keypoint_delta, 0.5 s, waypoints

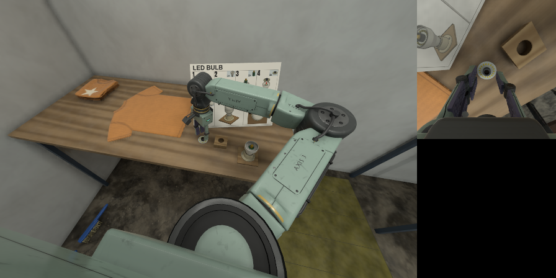R -27 497 432, 0 100 0, 60 0 -80, 40. Base. Camera 541, 0 78 63, 100 0 0

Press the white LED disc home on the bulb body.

R500516498507500491493500508
